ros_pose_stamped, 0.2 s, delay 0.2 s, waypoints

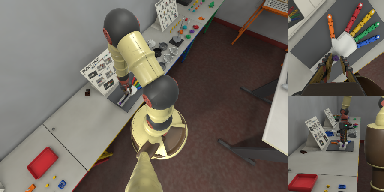R 400 -99 72, 0 -1 -100, -59 -81 1, 30. Camera 14 144 971, 26 -31 -91, -77 -64 0
pose: {position: {x: 0.4001, y: -0.0989, z: 0.0718}, orientation: {x: 0.951, y: -0.308, z: 0.002, w: 0.004}}
gripper: {position: 0.0296}

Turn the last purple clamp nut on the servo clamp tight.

pose: {position: {x: 0.4004, y: -0.0990, z: 0.0715}, orientation: {x: 0.999, y: -0.053, z: 0.002, w: 0.004}}
